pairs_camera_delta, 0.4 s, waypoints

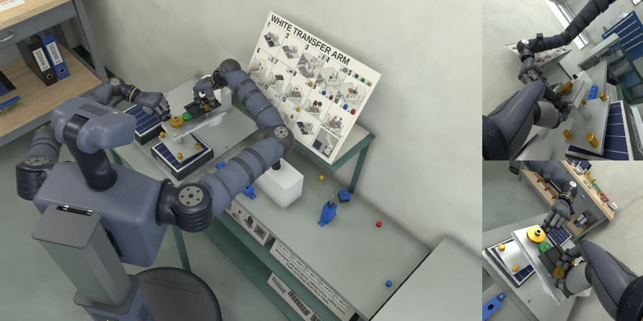R -131 -204 1591, 2 62 78, -87 -38 32, 21, tips 15 26 124, 24 62 126, 6 63 126, -10 40 66, -21 39 59. L -285 -154 1637, 58 66 48, -73 16 66, 0, tips 10 -39 124, 22 -44 123, 6 -50 125, -10 -41 61, -22 -40 55. Base. Camera 2101, -2 -62 -78

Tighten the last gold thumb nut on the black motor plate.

R: position x=+1 y=+2 z=+2 rotation rx=-0.1 ry=+1.3 rz=+1.5 grip=-21 thumb thumb_x=+5 thumb_y=+40 thumb_z=-17 index index_x=-3 index_y=-19 index_z=-9 middle middle_x=-1 middle_y=-17 middle_z=-9 ring ring_x=+0 ring_y=+0 ring_z=-3 little little_x=+0 little_y=+0 little_z=-3 | L: position x=+1 y=+1 z=-1 rotation rx=+0.0 ry=+0.0 rz=+0.1 thumb thumb_x=+0 thumb_y=-4 thumb_z=-1 index index_x=+1 index_y=-5 index_z=+2 middle middle_x=+0 middle_y=+2 middle_z=-1 ring ring_x=+0 ring_y=+0 ring_z=+1 little little_x=+0 little_y=+0 little_z=+0 | base forward=+0 left=+0 turn_left=+0.0
